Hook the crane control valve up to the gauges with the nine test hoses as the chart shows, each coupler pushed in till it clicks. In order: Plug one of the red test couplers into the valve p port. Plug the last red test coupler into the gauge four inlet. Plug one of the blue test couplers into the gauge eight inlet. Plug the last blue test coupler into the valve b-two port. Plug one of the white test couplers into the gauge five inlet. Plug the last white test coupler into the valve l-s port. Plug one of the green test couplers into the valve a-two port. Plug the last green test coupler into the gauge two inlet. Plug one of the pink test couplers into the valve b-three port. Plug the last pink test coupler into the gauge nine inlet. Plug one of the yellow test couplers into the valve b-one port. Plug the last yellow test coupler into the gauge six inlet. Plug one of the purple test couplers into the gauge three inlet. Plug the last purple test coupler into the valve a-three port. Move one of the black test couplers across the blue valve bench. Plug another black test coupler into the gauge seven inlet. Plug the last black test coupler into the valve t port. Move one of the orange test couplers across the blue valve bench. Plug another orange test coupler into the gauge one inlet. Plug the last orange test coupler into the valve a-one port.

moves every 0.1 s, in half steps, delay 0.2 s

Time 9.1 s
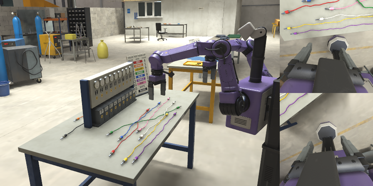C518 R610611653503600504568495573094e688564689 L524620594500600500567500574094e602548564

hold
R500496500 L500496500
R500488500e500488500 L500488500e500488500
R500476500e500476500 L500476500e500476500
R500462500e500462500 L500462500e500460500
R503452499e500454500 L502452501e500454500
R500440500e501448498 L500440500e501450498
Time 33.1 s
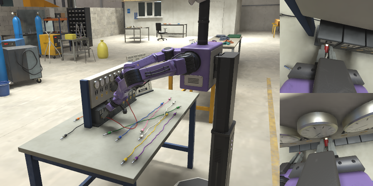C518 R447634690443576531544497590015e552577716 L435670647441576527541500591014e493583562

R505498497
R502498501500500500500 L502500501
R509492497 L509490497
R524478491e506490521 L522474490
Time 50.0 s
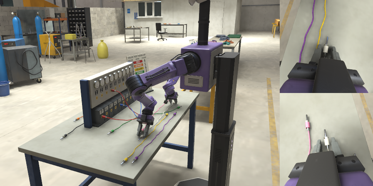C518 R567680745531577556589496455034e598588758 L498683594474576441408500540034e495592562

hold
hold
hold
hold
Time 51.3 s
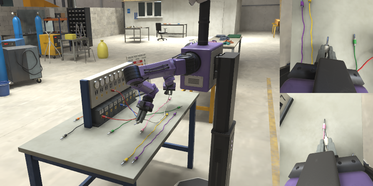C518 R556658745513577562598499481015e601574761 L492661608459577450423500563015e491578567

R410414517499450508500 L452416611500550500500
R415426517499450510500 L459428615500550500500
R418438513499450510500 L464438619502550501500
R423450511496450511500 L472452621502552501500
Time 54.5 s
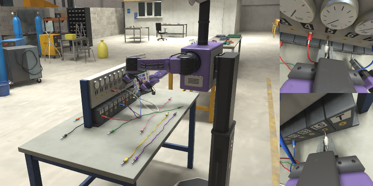C518 R486667741433574506542531585015e595585758 L461637703441576527541499591015e492574605

hold
hold
R496500501 L485500508
R495500503 L472500514
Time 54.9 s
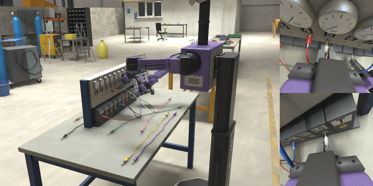C518 R485667742433574506542531585015e593585757 L459637704441576527541500591015e492574605

R492500504 L463500517
L463500516
R488500505 L466500514
R486502506 L471500512
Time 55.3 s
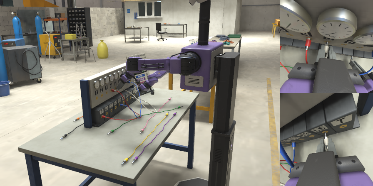C518 R485667742433574506542531585015e593585757 L456637705442577526541500591015e493575607

R478502510
R473502512
R466502514 L488500505
R463500516 L493500502
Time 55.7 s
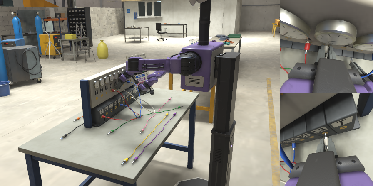C518 R484667742433574507542531585015e591585756 L454637706442578526541500591015e493575609

R465500516 L496500501
R472500514 L497500501
R482500509501500503500e493508496
Re497510497
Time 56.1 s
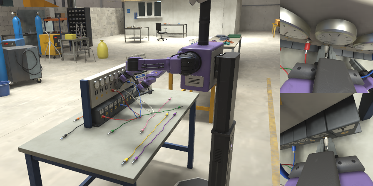C518 R480667744433574506542531585015e587583755 L454637706442577526541500591015e493575608

R489498507 L497500501
R494498504 L500500500
R500498500 L503500499
R503498499 L505500497
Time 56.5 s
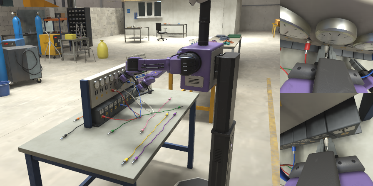C518 R480667744434575505542531585015e587583755 L454637706441576527541499591015e493575608

R503498497
hold
hold
hold
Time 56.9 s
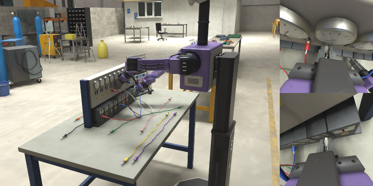C518 R480667744433574506542531585015e589584755 L454637706441576527541499591015e493575607

R503498499500500500514 L505500497500500500515
R503498497 L505500497500500500514
hold
L501500498
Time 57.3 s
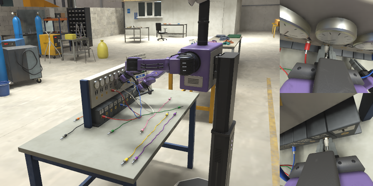C518 R480667744433574506542531585029e589584755 L454637706441576527541499591023e493575607

R508494501 L508494496
R522480503 L520480492
R546454506 L540460481e492476480
R568424509502502501500 L558444470498498499500e492464472
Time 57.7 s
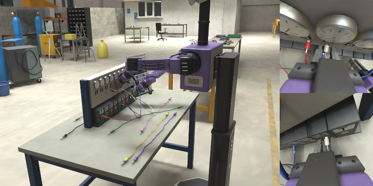C518 R480667743433574506542531585029e589584755 L455637706441576527541499591029e493574607

R573398515503506499500 L565446466500496500500e492466472
R563378520505510497500e582438526 L559466467500492500500
R554370522506516496514e577438516 L550490463500488500514
R555368518509522492500e572444511 L540506454498482499500
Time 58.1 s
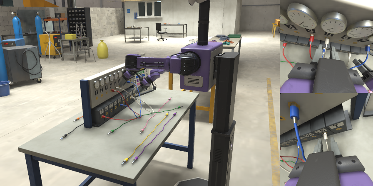C518 R491655745433574508543530585029e601577761 L464629702441576526540500592029e491569603

R566392502509534490500 L529516436499472497500
R580434480508550488500 L512524418497462495500
R591480458506560487500 L495530404498454493500
R593514446504566487500 L484536398498450493500
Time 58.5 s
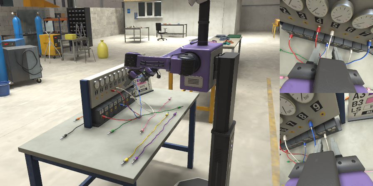C518 R501632749437575520555525580029e614567763 L472628693439576520531500595043e491567600

R590530443502568486500 L477540396498448493500
R589538440502568486500e416490486 L474538397498448493500
R590538441500568485500e408496479 L474538399500448494500
R593540440499566485500e409500475 L474538399500448494500
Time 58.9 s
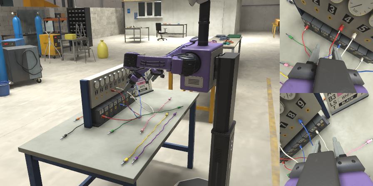C518 R518631740455579543583518553043e611563763 L469634675439579502502499600043e489566594

R593538440499568485500e414506474 L476538400500450494500
R590538441496568486500e424516474 L476536400502450494500e496524448
R590542443495568488500e435534473 L477542402502450494500
R587550446494566487500e454548481 L476550404502450494500
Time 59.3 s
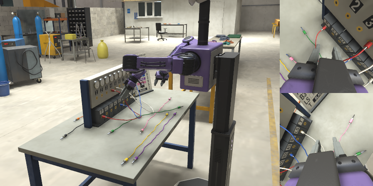C518 R533637732479581554597511520043e596563759 L465640659443581485474500597043e489568586

R586560448491566489500 L477560409502450494500
R580572452490568491500 L476570412504450495500
R575582457490566493500 L478580417504452495500
R569588461489562494500 L478586424504454495500
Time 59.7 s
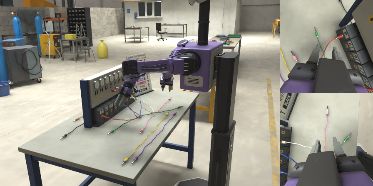C518 R551647721512584553596503474043e586570755 L459650638455584468442500581043e489574576

R559580467490552497500 L483580436504460495500
R544564474492540498500 L488562452505470497500
R526540485496526499500 L495538471503482499500
R513518494 L497518489502492501500
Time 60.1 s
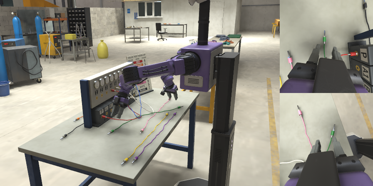C518 R564662713533586539579497439043e588585755 L455665623469586459421501561043e490582571

hold
L499500502
R500500500 L500498500
hold
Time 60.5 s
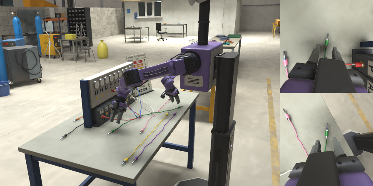C518 R568667711538586534571496430043e590590754 L455670619473587458416500554043e491584570

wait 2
R505508504503506499491 L497506497497500501491
R513516511506512496500 L492516491492500504500
R523530520510522489500 L487528483487500508500
R527538528513528485500e506528494 L484536478482498511500
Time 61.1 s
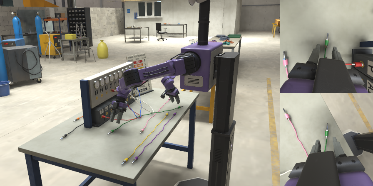C518 R568667712538586534571496429034e590590754 L454670619473586458416500554034e491584570

R527542528514528483500e507532492 L484540478482498511500
R522540522511524487500 L487540481484500510500
R515536513507516492500 L491536489489500507500
R508534507 L496534494
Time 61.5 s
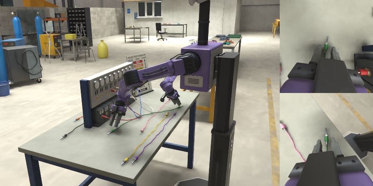C518 R572673715549581533560496420034e591594753 L452675616469581451416500554034e491587575

R501522503501502498500 L498522499
hold
R500502500500500500500
hold
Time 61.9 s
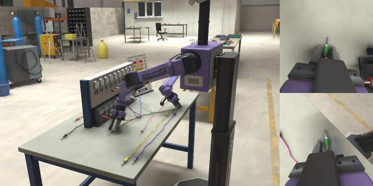C518 R575680717556577531553496415034e591598752 L450682614466577445415501553034e492591579

R500500500500500500466 L500500500500500500466
R500500500500500500500
hold
hold
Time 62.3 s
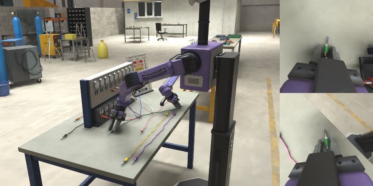C518 R575680717556577531553496415015e591598752 L450682614466577445415501553029e492591579

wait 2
R496478499500492500500 L504478501502506501500e497488484
R489452494500484500500 L504452506503512499500e495474471
R467422491501470503500 L503416509506520496500e494448448
R443408488504460501500 L503396509511526491500e496440440
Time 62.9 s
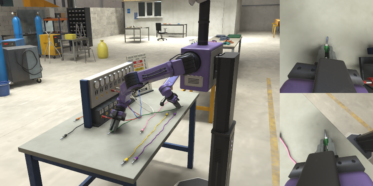C518 R574679717556577532553496416015e591598752 L451682614466577446416501554015e491591579

R418408486504452501500 L501388511515532486500
R403416488504448501500 L497392510518534483500
R394420489503446503500 L495396509519534479500
R392420490503446505500 L497396510520534477500
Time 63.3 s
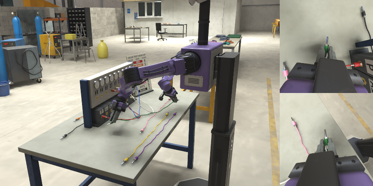C518 R567666716548577542568498427015e582587751 L451667616462580455424500565015e491581568

R392420490502446507500 L496394511519536475500
R394422491502446507500 L498396514516536476500e520470450
R394428489502446507500e475438473 L497404516514536477500
R395434485502448507500e482448477 L498416520508536482500
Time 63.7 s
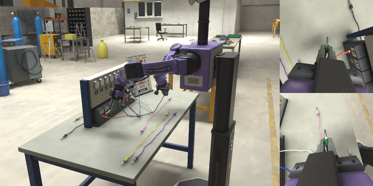C518 R545650714526577558591501458015e571573744 L451646619466591475442500581015e494571555

R399444482502448507500e487462481 L498434525504536489500
R402452479501446509500 L500448532501536496500
R406462472499446508500 L505466537499534504500
R409468464499446510500 L505480542498534512500
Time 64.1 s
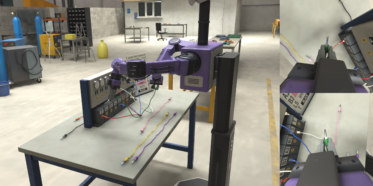C518 R526637711503577564599505490015e567563740 L450631623473595488462500593015e496567550

R410476459497446510500 L506492546496536518500
R410482459496446511500 L506500548497536522500
R411484457494446511500 L507504551498536525500
R412486459494448511500 L509506551500534525500
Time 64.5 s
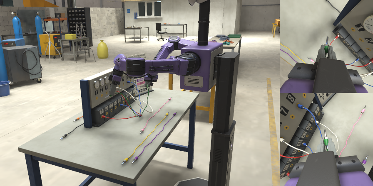C518 R508631705478577560597510523015e565559737 L451626631465594494483500599015e496566552

R412484459493448510500 L508506553501536523500
R414484460493446510500e506526513 L509506551503536524500
R412484459491446508500e508534515 L505506550505536525500
R416494460491446508500 L503506549505534523500
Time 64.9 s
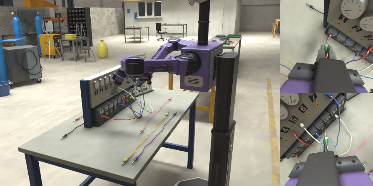C518 R492628697455576547583516553015e565561737 L453626640451587503506500600015e494566555

R421530464489450509500 L497512549505532518500
R432574470489456509500 L489518547504530514500
R452618478489466507500 L481524540503524509500
R468642483489474507500e505602491 L473526531503518505500
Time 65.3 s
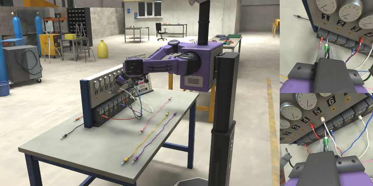C518 R476627689440575526561523576015e565567738 L454628650441579516527500596015e494567556

R474650483490482505500e501606477 L467530525502512501500
R472642483492488504500e497598463 L463532524
R474612483e489574455 L466528521
R479582487e492552460 L472522514
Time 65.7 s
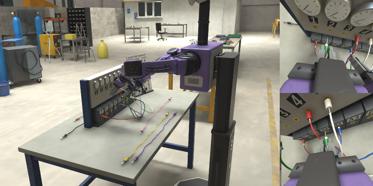C518 R468649686433574510545529584015e565584736 L450632657441577525539500592015e492570559

R490546493 L483512507
hold
L500500500
hold
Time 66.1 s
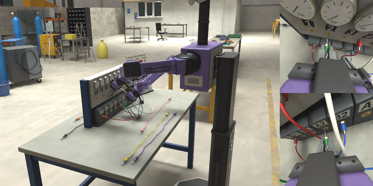C518 R463665683432573507542531585015e563595729 L444637660441577526540500592015e491572563

R500502500
hold
hold
L500500500
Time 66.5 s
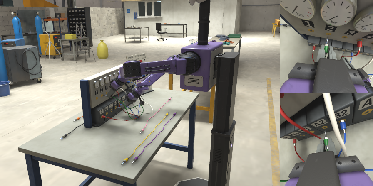C518 R464666683432573507542531585015e563595729 L444637660441577526540500592015e491572563

R495502503 L495500503499502502500
R487504506 L488500505
R482504509 L483502507
R483502507501498498500 L481502507
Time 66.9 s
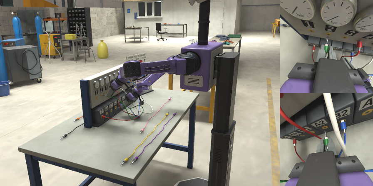C518 R463666683432573507542531585015e563595729 L444637660441577526540500591015e491572563

R483500507 L483500507
R486500506 L486498506
hold
hold
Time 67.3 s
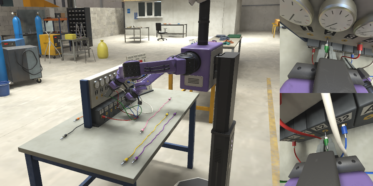C518 R460667685433574506542531585015e562595727 L441637661441576527541500591015e491572565

L498500499
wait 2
R496500501 L484500505
R495500503 L471500512
R493502502 L462500515
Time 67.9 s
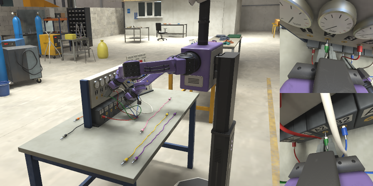C518 R459667685433574506542531585015e562595726 L440637662441576527541500591015e491572566

R491502503 L462500515
R489504503 L464500514
R486504504 L471500512
R479504508
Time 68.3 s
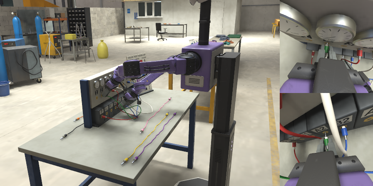C518 R459666685433574506542531585015e561595726 L436637663442577526541500591015e490572569

R471502512 L484500505
R466502514 L489500503e501510498
R465502516499500502500 L493500502
R465502516 L496500501
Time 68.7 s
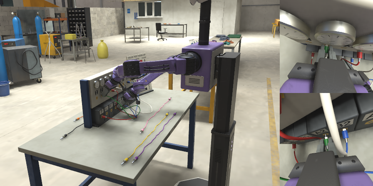C518 R457667686433574506542531585015e561595725 L435637664442577526541500591015e490572570

R473502512 L496500499
hold
R482500509
R487500506 L498502499
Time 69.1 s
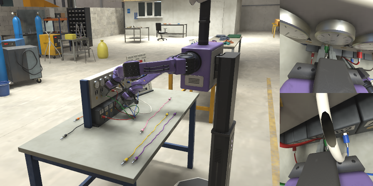C518 R454667687434575505542531585015e560595723 L435637664441577526541500591015e490573569

R492500504
R497502501 L501502498
R503502499 L503502497
L504502495
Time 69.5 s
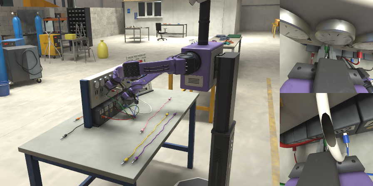C518 R454667687433574506542531585015e560595723 L435637664441576527541500591015e490573569

hold
hold
hold
R503502499501500498514 L504500495499498497515
L504500495499498497514
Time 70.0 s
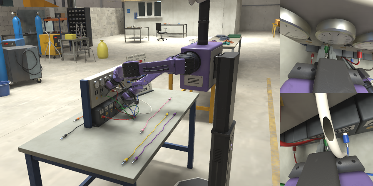C518 R454667687432573506542531585015e560595724 L435637664441576527541500591015e490573568

L503498499500500500500
hold
R506494500 L506496500
R520480498e509492524 L520482492
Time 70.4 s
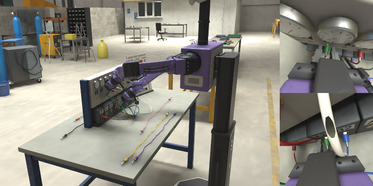C518 R455667687433574506542531585029e560595724 L435637663441576526541500591029e490573568

R540456498500502500500e519478546 L537464483
R559426498e524458562 L557446472500498500500
R566396498503504499500e525434565 L565446466500496500500
R557372499505508497500 L564464466500492500500
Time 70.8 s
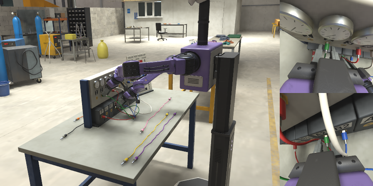C518 R458664687433574506542531585029e562593728 L438634662441576527541500591029e491572565

R546362506508514496514 L555488465498488499514
R548366522509520492500 L554508463499480497500
R566394542509528490500e522412530 L559518460499472496500
R591438569508540488500e535432536 L568526459499462496500
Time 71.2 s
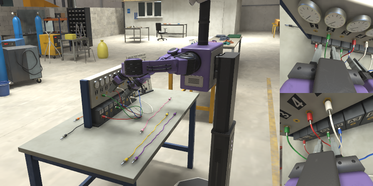C518 R469643687434574511546529584029e565579738 L450627656440576524537500593043e493568558

R611484592508548488500e542458539 L572530460497454495500
R619514606506552487500e548470541 L570534464497450495500
R619530608504554487500e548484539 L568538465498450493500
R617536607503554484500e552494540 L564538464500450494500
